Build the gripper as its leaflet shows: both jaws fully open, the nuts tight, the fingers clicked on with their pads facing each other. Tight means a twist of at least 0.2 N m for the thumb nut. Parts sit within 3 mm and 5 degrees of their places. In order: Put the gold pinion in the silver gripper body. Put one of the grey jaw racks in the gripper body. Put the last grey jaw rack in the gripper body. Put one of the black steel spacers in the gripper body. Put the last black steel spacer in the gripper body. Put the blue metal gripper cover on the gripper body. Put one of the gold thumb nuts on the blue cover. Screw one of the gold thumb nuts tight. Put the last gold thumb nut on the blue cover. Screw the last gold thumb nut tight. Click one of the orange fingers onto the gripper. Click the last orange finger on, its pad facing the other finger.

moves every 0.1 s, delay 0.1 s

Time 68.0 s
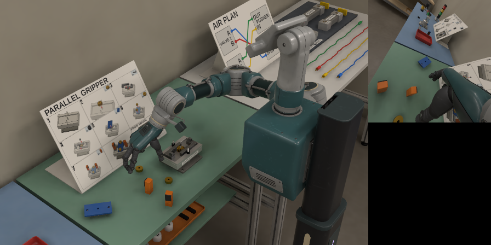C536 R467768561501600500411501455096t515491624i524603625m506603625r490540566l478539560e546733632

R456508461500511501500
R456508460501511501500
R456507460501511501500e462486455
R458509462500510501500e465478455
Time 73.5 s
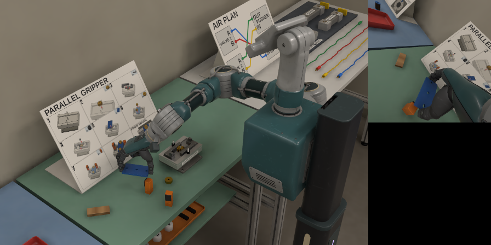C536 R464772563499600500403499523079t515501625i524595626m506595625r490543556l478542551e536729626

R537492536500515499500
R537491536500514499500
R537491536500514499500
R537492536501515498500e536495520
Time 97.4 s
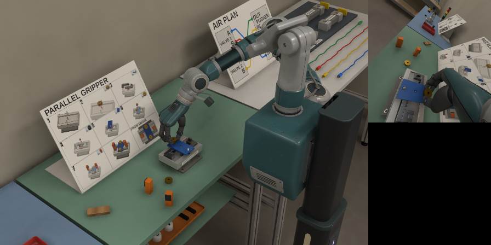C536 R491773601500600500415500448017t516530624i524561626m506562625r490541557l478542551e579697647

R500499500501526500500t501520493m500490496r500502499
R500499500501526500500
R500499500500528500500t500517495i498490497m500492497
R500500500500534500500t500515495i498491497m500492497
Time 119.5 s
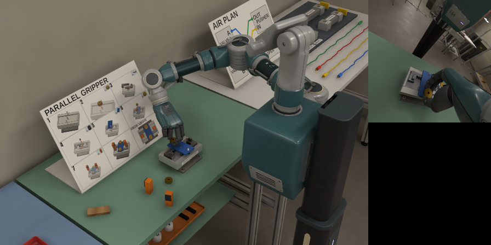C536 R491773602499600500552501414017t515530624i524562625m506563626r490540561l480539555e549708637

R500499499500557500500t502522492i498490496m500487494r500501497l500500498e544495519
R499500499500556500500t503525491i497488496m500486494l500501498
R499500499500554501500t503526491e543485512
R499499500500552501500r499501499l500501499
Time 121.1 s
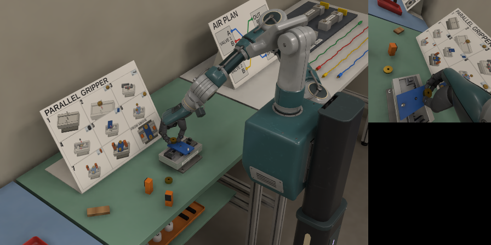C536 R491773601501600500400501503017t515530624i524562625m506563626r490543556l478542551e576689645

R499500500500551500500t501526490i497487495m499486493e465508492
R499500500500555500500m499486494
R500499500501557500500m499487494e450504480
R500499500501556499500i498488496
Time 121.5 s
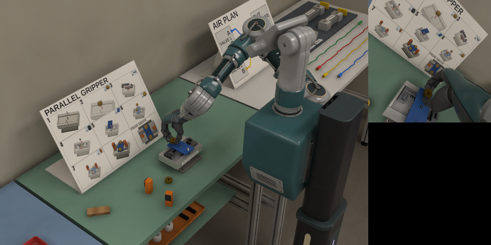C536 R491773601500600499430501571017t515530624i523561625m507562626r490543556l478542551e562694642

R501499500501547499500e463507481
R501499500500534499500
R501499500500519499500t505527490
hold
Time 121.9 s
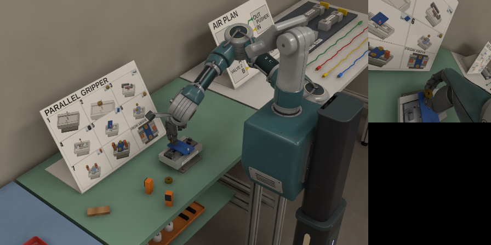C536 R490773602500600500483501599017t512530624i523560625m506563626r490543556l478542551e547697635

R502499499
R502499499500501500500t507527490i498490496
hold
hold
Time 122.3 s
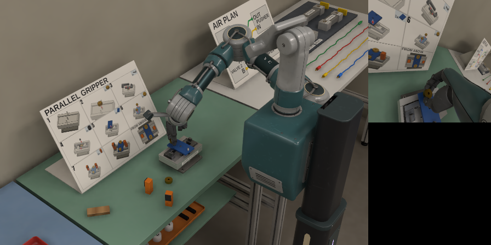C536 R490773602500600500486500599017t513530624i524560625m507563626r490543556l478542551e545697634

Rt505522493i498491497m499489496
R501498500t502509498i499496499m500496499
Rt499500500i500501500m500501500
R501499499500498499500t500499500
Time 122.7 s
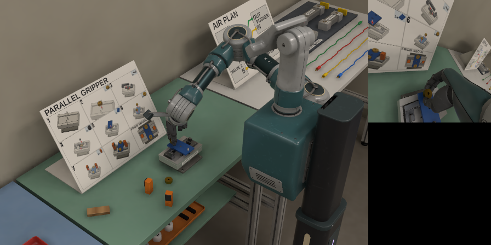C536 R490773602500600500486500599019t513529625i524561625m506563626r490543556l478542551e546697634

R501499499500490499500t500499500i500502500m500502500
R501500499500481500500t500499500i500502500m500502500e512492506
R501500499500470500500t500496500i500505500m500505500r500499501l500500501
R501500498500461500500t501494499i500507500m500507499r500498504l500499503
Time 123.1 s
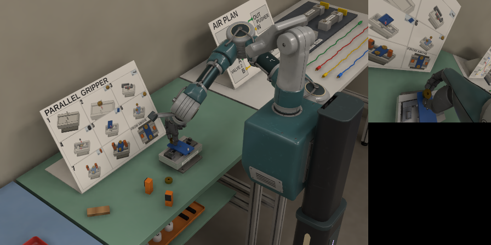C536 R491773602500600500467500595024t513526625i524564625m506565626r490543556l478542551e548695635

R500500499500456500500t501496499i500506500m500505499r500499503
R500499499500455500500t501499500r500498506l501498505e541495517
R501499498500456500500r500499504l500500503
R501499498500457500500t501501500r500500504l500500503e537496511
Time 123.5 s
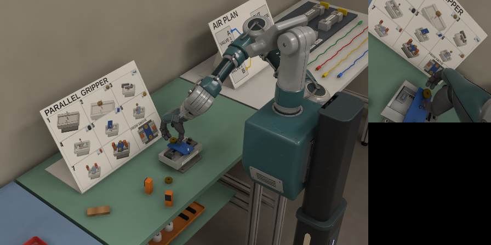C536 R491773602501600501417501556034t514522624i524570625m506571625r490541561l479540556e562693642

R501500498500465501500r500500502l500500502
R500499499499475501500r500500502
R500500499499486500500r500500502l500500501
Rr500500502l501500501
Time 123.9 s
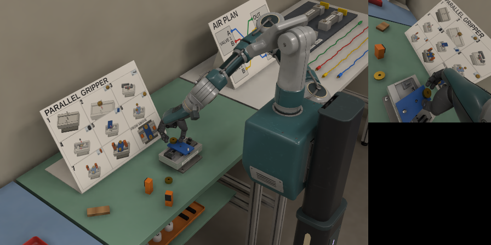C536 R491773602500600501401500514033t515523624i524571625m506571625r490541565l478540558e574692645

hold
hold
Rl500499501
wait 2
R500500498t500505500i500496500m500495500
R500501498
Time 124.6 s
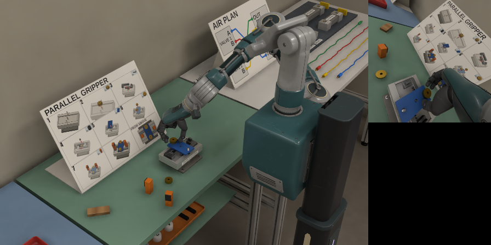C536 R491773602500600500401500512033t515523624i524570625m506571625r490541566l479539560e575692645

Ri500496500m500495500
Rt500504500i500496500m500495500
Rt500504500i500496500m500495500
Rt500499500i500495500m500495500
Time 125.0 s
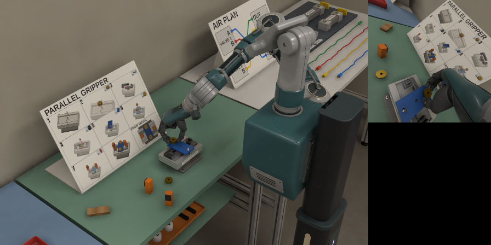C536 R491773602500600500401500512022t515528624i524565625m506564625r490541566l479539560e575692645

Ri500495500m499500500
R500500498500501500500t501513496i499495498m500495497r500500499l500500499
R501500498500509500500t502527492i498490496m499489495r500500497l501500497
R501500499500519500500t503527491i498489496m500488495e489502498
R500500499500530500500t503523492r500500497l501501497
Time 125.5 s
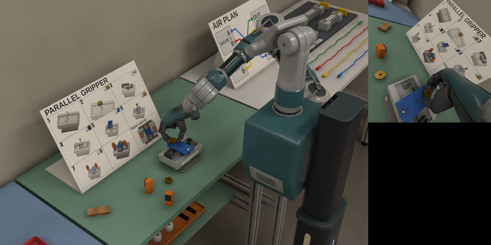C536 R491773601500600500402500517017t515530624i524562625m506562625r490541565l479539558e574693645

R499500499501539499500r500500497l501500497
R499500499501544499500t506526490i497488495m499486494l500500498e461503487
R500499500500545500500t508529488i497487495m498484493r500500497l500500498
R500499500500544500500t510533486i497486495m498483492l500500498e463504483
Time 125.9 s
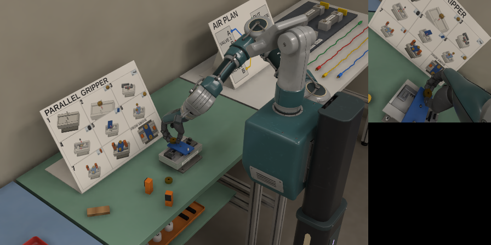C536 R491773601501600500424501565016t511530624i524561625m507563625r491540561l479539555e562694642

R501499500501543499500r499500497l500501498
R501499500501536499500t512533486l500501498
R501499500500526500500t514532486r500501498
R500499499500514500500t516532486i497485494l500501499
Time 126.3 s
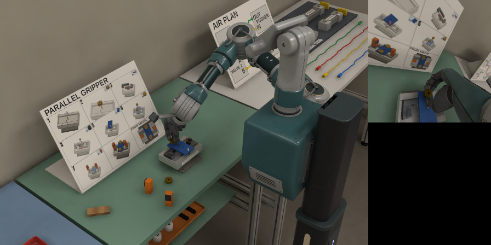C536 R491773602501600500474500597015t507532623i524560625m506561625r490540558l479540552e548697635

hold
Rt517532486r500501499l500501499
hold
Rt514525491i497488495m500489495
R499499499t505509498i499496499m500496499
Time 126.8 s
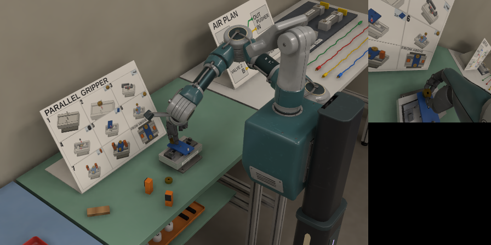C536 R491773602501600500486500599014t507532623i525561625m506561625r490542556l478541551e546698634

Rt500499500i500501500m500501500r500499501l500500501
Rt500499500
Rt501499500i500502500m500501500
Rt502499500i500503500m500502500
Rt503495500i500506500m500506500r500500501l500499501
Rt506490500i499509500m500510500r500500503l500500503
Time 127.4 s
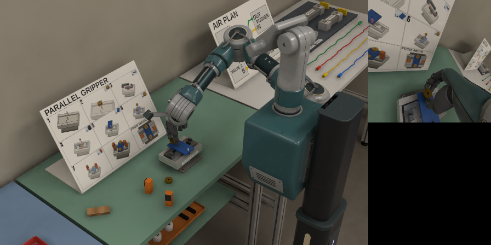C536 R491773602501600500486501599020t506529623i525563625m506563625r490541557l478541552e546698634

Rt507492500m500507500r500499503l501498505
Rt505497501l500499503
R501499499i499501500r499501504
R501494499r499501504l500500502e501494499
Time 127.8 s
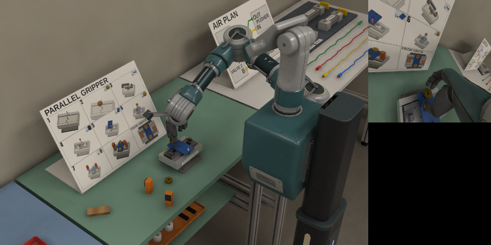C536 R491773602501600500486501599037t514520624i524572625m506572625r491540560l478540556e546698634

R500487498500499500500t501501500r500500504
R500478496500492500500r500500502
R500474494500483500500l501500502
R500483491500471500500r500500501
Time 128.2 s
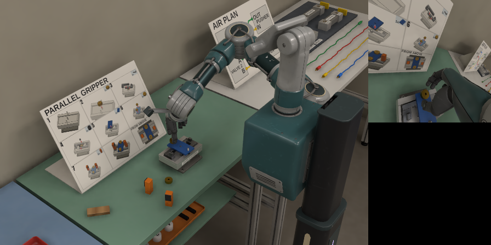C536 R491768601501600500481501598036t515521624i524572625m506572625r490541565l478540558e547694634

R499496488500461500500e523493511
R499503487500457501500e526496512
R499503486500456501500
R499504486500456500500
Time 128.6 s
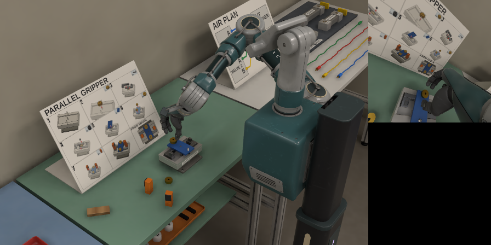C536 R490764597501600500435501576036t515521624i524572625m506572625r490541566l479540559e557690639

R499504486500456500500e529506513
R499504486500455501500e527504510
R499503487500455501500e523500507
R499503487499457500500e516496504
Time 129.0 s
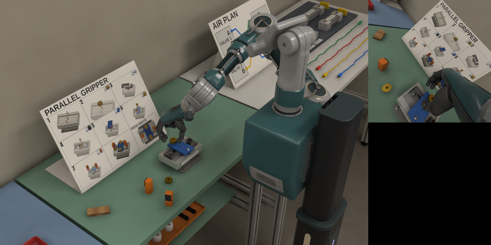C536 R490766592501600501402501520036t515521624i524572625m506572625r490541566l479540559e568692644

R499504487499458500500e505489498
R499503488499462501500e500485496
R498502490499466501500e497499499
R497502491500468501500e498524506
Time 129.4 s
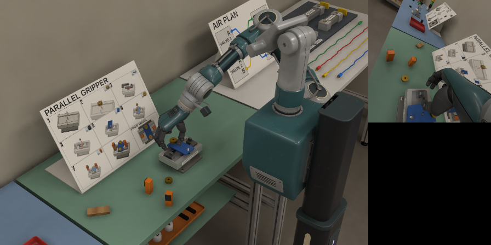C536 R490768587501600501409501459036t515521624i524572625m506572625r490541566l479540559e571687643

R498503489500466500500e497547510
R499504489500464500500e490549505
R500504488500461500500e483537499
R499504486500458500500e474527493
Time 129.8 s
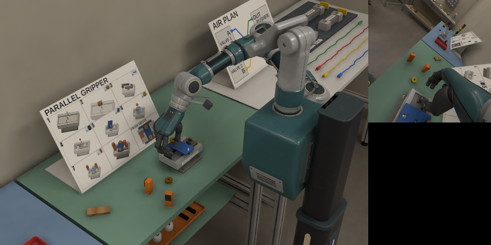C536 R489769583500600501439501420036t515521624i524572625m506572625r490541566l479540559e568702645

R499504485500456500500e467522488
R499504485500455500500e463516484
R499504486500455500500e461511480
R499504486500456500500
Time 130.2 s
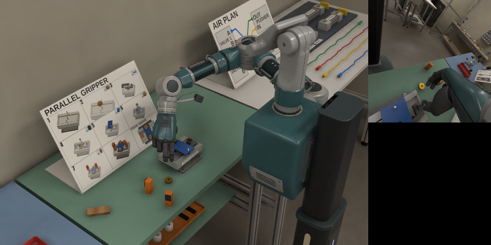C536 R489771578500600500499500400036t515521624i524572625m506572625r490541566l479540559e555711641

R499504486501456500500
R499504486501456501500e462504471
R499504486501456500500e464496469
R500505486501456500500e465492467
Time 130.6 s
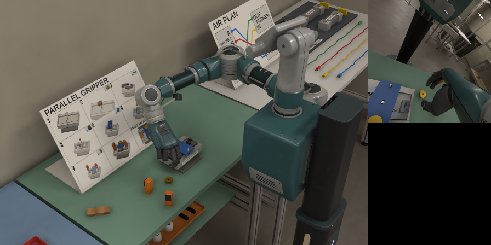C536 R488772572499600499561500420036t515521624i524572625m506572625r490541566l479540559e538714630

R500513488501462500500
R499522491501472500500
R500524495500484500500
R501519498500493500500
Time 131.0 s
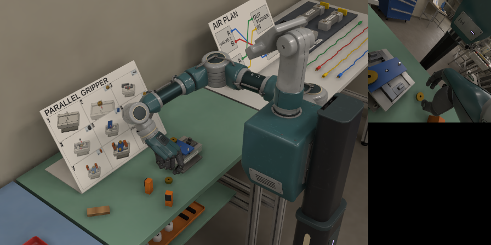C536 R487778568500600499593500464036t515521624i524572625m506572625r490541566l479540559e527715618

R501511499e497503496
R500504499
hold
hold
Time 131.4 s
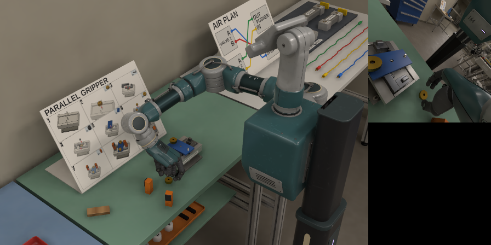C536 R487783567500600499595500470036t515521624i524572625m506572625r490541566l479540559e525717616

hold
R500504499
R500509499
R500512499500501500500
R500510499
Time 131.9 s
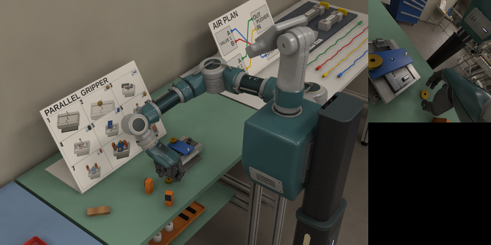C536 R487785567500600499595500470036t515521624i524572625m506572625r490541566l479540559e525718616

R500506499
hold
hold
hold
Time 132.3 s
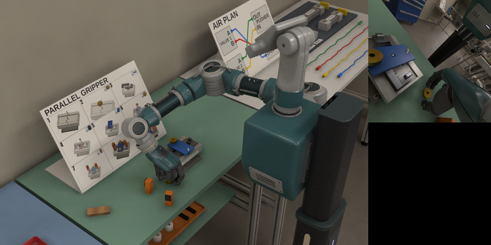C536 R487788567500600499595500469036t515521624i524572625m506572625r490541566l479540559e525720616

hold
R501500500t500505500i500496500m500496500
R501501500
Ri500496500m500496500
Rt500504500i500496500m500496500
Ri500496500m500496500
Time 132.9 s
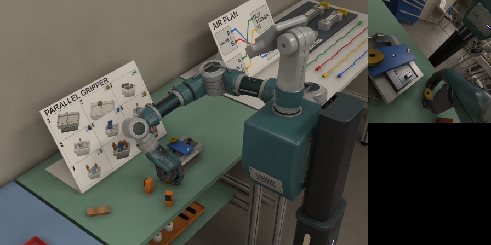C536 R487789567500600499595500469027t515526624i524568625m506568625r490541566l479540559e525720616

Rt500504500i500496500m500496500
Rt500504500i500496500m500496500
Rt500502500i500499500m500499500
Rt501508498i499497499m500497499r500500498l500500499
Rt501515495i499494498m500494497r500500497l500500497
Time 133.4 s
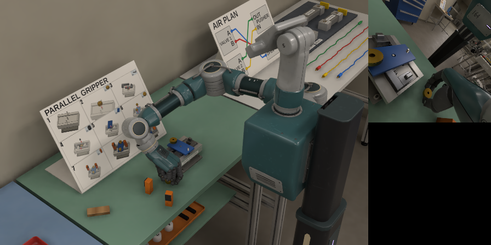C536 R487788567500600499595500469021t515528625i524564626m506564626r490541566l479540559e525720616

Rt501517495i499493498m500493497r500500497
Rt501516495i499491498m500491497r500500497l501501498
R501499499i499491497r500500497l501501498
R501494499r500500497l501501498
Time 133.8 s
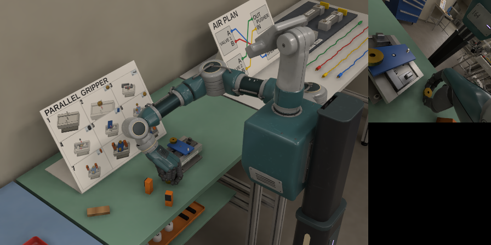C536 R487789567500600499595500469018t515531624i524564625m506564625r490541562l479540556e525720616

R501487500r500500497l500500498
R505477506500498500500
R511469515500497500500r500501497l500500498e511480515
R518468525501495500500e518476522
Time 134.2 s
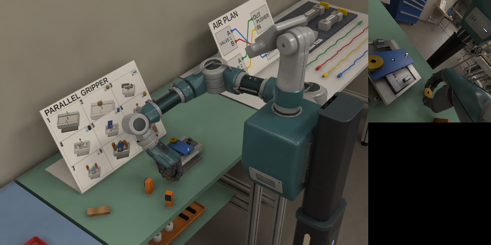C536 R488783568500600499595500470018t515531624i524563625m506563625r490541559l479540554e526718617

R522471532500493500500
R524472536500492500500r500501499l500501498e525475524
R524473535500492500500e526467521
R521486528501494499500
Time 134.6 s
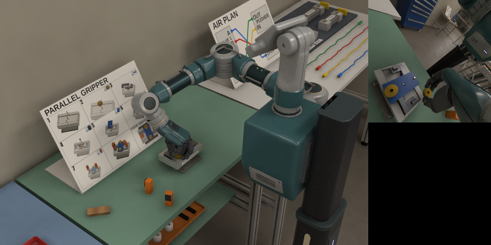C536 R497770582499600499598501479018t515531624i524563625m506563625r490542557l478541552e536707628

R515500521501495499500r499501499
R508509511
R503512503
R500508499
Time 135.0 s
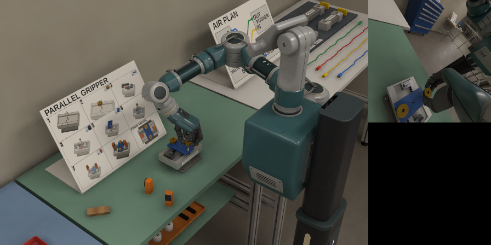C536 R504768592499600499599501486018t515531624i524563625m506563625r490543556l478542551e543703633

hold
R500499498500500500500
hold
hold
R500500499
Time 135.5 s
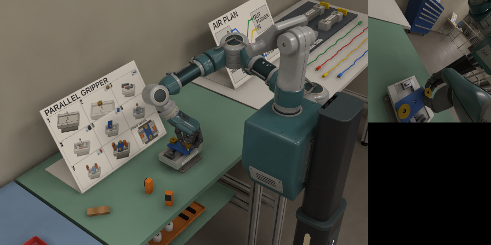C536 R504770591500600499599500486018t515531624i524563625m506563625r490543556l478542551e543704633

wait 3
R500500499
R500501499
R500502498
R500503498
R500503499
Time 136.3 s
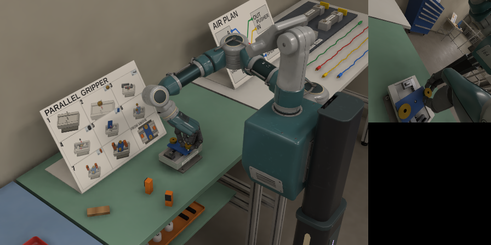C536 R503771591500600499599500486018t515531624i524563625m506563625r490543556l478542551e543705633

R500503499
R500503499
hold
hold
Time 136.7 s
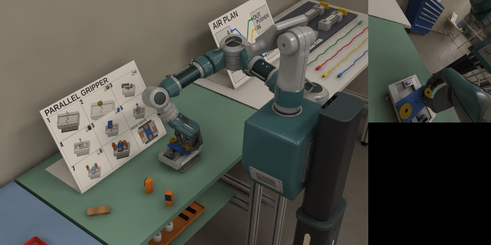C536 R503773591500600499599500486018t515530624i524563625m506563625r490543556l478542551e543706633

R500500499
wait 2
R500500499500511500500e504500503
R500500499500525500500
R500501499500539500500e521503514
R500501500500549500500
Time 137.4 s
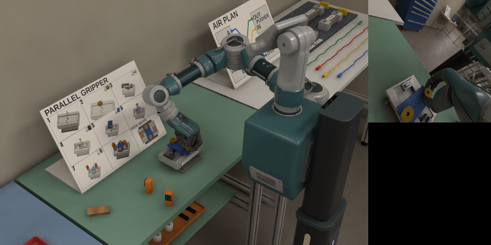C536 R503773591500600499595500469018t515530624i524563625m506563625r490543556l478542551e545706635

R501500500500554500500e538503521
R501500500500555501500
R501501500500556501500e547498519
R501501500499556501500
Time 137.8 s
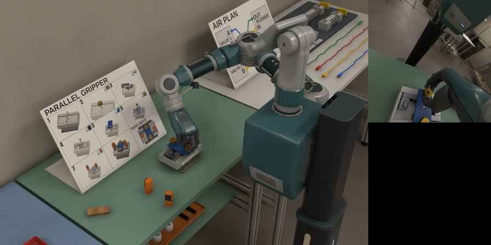C536 R504773592500600501548501412018t515531624i524563625m506564625r490543556l478542551e560707643

R500500500499555500500i498492498m500491496e546492512
R500500500500554500500
R500500499500547501500e533482504
R501500500500539501500e523473500
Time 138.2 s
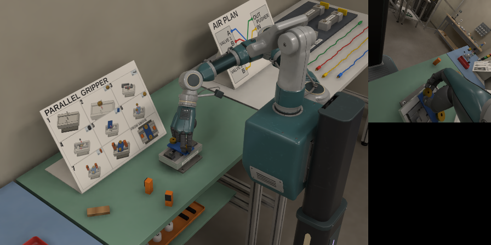C536 R504773591500600501469501405018t516531624i524564625m507564625r490543556l478542551e578703648

R501501500501535500500
R501501500501532500500
R501500499500529500500e506489498
R501501498500527500500e508510503
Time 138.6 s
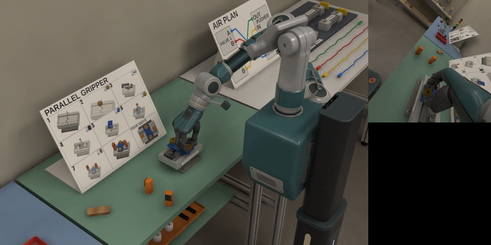C536 R504773591500600501424501435018t516531624i524564625m507564625r490543556l478542551e584692647

R501501498500528500500e508521505
R501501498501531500500
R501501498501535500500
R501501498500539500500
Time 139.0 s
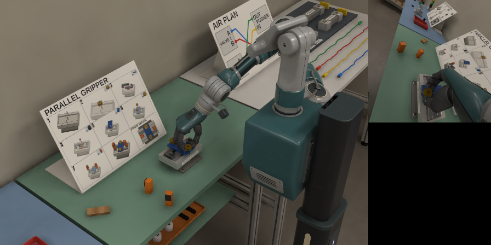C536 R504773591500600500404500472018t516531624i524564625m507564625r490543556l478542551e586697648

R500501498500545499500e469513498
R500501498501551499500
R500501498501555499500e441508486
R500501498501555499500
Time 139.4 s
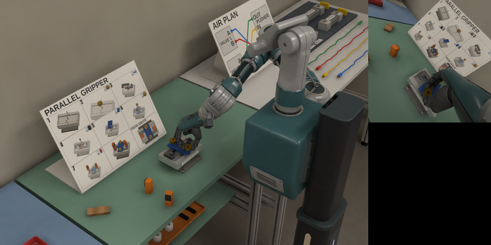C536 R504773591500600500407501536018t516531624i524564625m507563625r490543556l478542551e574703647

R500500498501545499500
R500500498501533499500e466504484
R501500498501519499500
Re492495496
